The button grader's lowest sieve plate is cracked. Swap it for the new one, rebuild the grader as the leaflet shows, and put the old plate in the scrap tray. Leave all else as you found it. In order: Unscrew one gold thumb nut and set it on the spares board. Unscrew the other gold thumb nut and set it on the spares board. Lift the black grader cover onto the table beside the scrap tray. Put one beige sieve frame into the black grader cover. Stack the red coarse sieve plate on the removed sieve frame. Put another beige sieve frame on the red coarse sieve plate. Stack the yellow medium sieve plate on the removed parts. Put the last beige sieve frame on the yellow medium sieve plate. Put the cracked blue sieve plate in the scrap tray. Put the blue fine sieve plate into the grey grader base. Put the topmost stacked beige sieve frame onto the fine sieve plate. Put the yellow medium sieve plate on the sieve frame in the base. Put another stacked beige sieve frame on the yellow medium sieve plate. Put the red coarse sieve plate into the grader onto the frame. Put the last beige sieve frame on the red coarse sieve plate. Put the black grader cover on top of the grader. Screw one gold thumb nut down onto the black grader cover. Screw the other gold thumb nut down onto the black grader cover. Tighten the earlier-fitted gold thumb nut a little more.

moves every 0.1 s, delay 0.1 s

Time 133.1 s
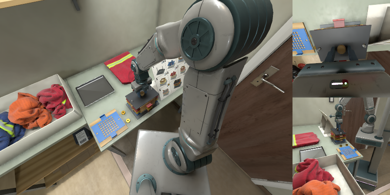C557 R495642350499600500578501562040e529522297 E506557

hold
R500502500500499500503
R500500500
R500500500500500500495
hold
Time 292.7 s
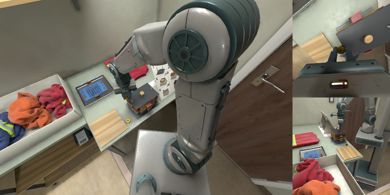C557 R474635339499600500596501530025e522521291 E506557

R509499505501480500500
R509500505501481500500
R509500505500481499500
R509499505500480499500
R509499506500480500500
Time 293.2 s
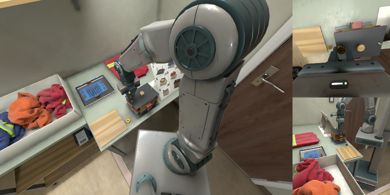C557 R478635342498600501581501558025e524521292 E506557

R510500506500481500500
R509500506500481500500
R508499506500480500500
R509499505500480500500
R511500506500481500500
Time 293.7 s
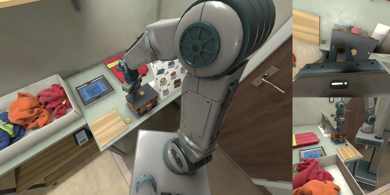C557 R483635346499600500552501585025e527521293 E506557

R511500505500481500500
R510500505500480500500
R510499505500480500500
R510499506500480500500
R510499505500481500500
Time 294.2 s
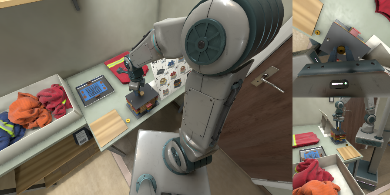C557 R488635349499600500519501598025e529521294 E506557

R509499505500481500500
R509500505500480500500
R510500506500480500500
R510500506500480500500
R510500506500481500500
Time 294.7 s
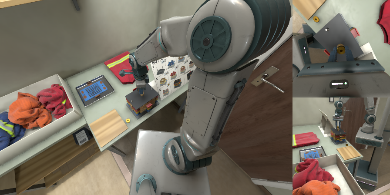C557 R493635352499600499484501599025e532521295 E506557

R510500506500481500500
R509499506500480500500
R509499506500480500500
R509500506500480500500
R509500505500481500500
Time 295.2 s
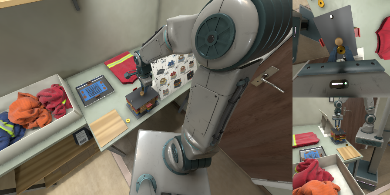C557 R497635355499600498450501587025e534521296 E506557

R509500505501481500500
R509500506501480500500
R509500506500480500500
R510500506500480500500
R510499506500481500500
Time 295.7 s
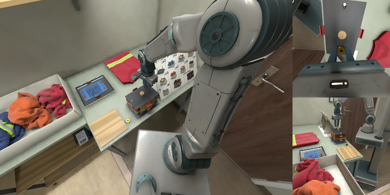C557 R502635358500600499423501564025e536521297 E506557

R510498505500481500500
R509499505500481500500
R508500505500482500500
R508502505500483500500
R506507504500486500500
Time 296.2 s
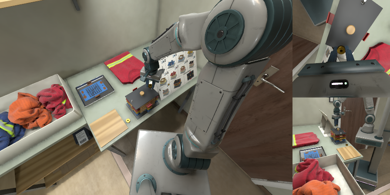C557 R506635360500600499406501534025e539521298 E506557

R504511503500489500500e499503508
R502510502500491500500
R501507501500493500500
hold
hold
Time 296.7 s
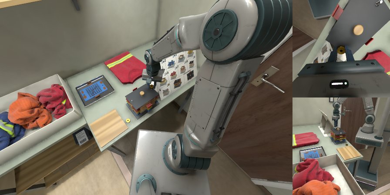C557 R508639362500600499401501515025e540523302 E506557

R500500500
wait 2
R500501501
R499503501
R500503502
R500503501
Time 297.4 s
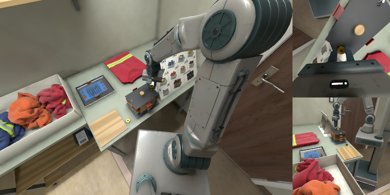C557 R508640362500600499401501514025e540523303 E506557

hold
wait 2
R500500500
R500501500
hold
R501501500
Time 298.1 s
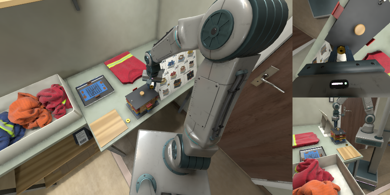C557 R508641362500600499401501514025e540523304 E506557

R501501499
R501502499
R500502499
R500503500
R500503500
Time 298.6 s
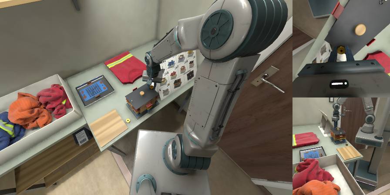C557 R508642362500600499401500514025e540524304 E506557

R499502500
R499502500
R499502500
hold
R499501500
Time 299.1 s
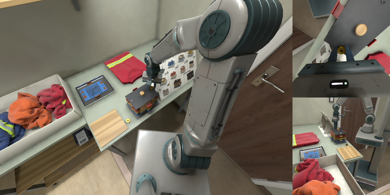C557 R508643362501600499401501514025e539524305 E506557

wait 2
R499501500500508500500
R499502500500518500500
R499502500500535500500
R499502500500549500500
R499501500500556500500
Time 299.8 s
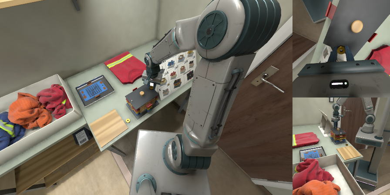C557 R508643363500600499408501539025e538524305 E506557

R499501500500557500500
R499501500500558500500
R499501500500558500500
R499501500500558500500
R499501501500558500500
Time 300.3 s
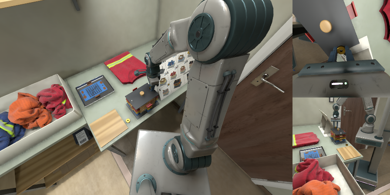C557 R509643363499600499483501599025e533524303 E506557

R499501501500557500500
R499501501500557500500
R500501501500558500500
R500501501500558500500
R500501502500558500500
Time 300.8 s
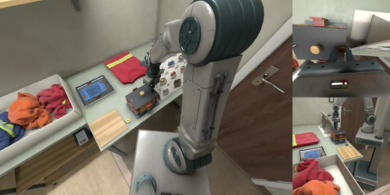C557 R510643362499600500575501566025e529523302 E506557

R500501502500556500500
R500501502500544500500
R501502502500533500500e491501499
R501502502500537500500
R501501502500549500500
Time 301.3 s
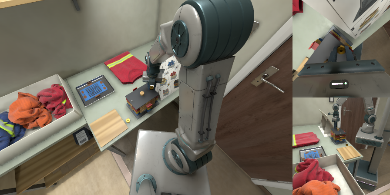C557 R510643362499600501599501488025e525524301 E506557

R501501501500556500500
R501501501500557500500
R501501501500558500500
R502501501500558500500
R502501500500558500500
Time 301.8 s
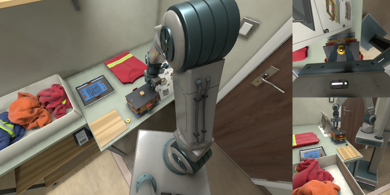C557 R509643361500600501549501413025e520524299 E506557

R502501500500558500500
R501501500500558500500
R501501500499558500500
R501501500499558500500e481505497
R501501500500555500500
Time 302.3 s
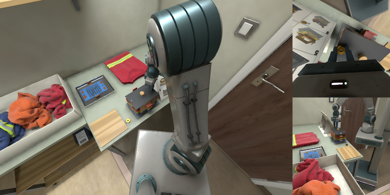C557 R508643362501600500451501413025e514525297 E506557

R501501500500543500500
R501501500500529500500
R501501500500515500500
hold
hold
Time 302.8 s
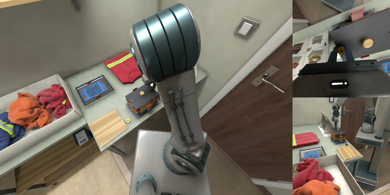C557 R508643362501600499408500461025e508527295 E506557

R501501500500500500514
R501501500500500500511
hold
hold
R500500500500499500500
R500500500500492500500
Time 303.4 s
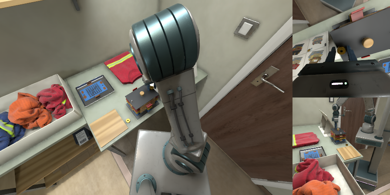C557 R508644362501600499408501461036e507527295 E506557

R499500500500482500500
R499500500500467500500
R500500500500453500500
R500499500500446500500
R501500500500444500500
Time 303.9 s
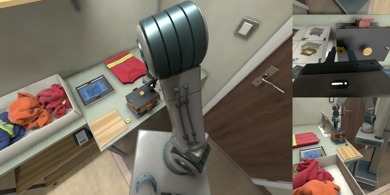C557 R508644362501600500433501425036e511526297 E506557

R500500501500444500500
R500500501500444500500
R500500500500444500500
R500500500500445500500
R500499500500445500500
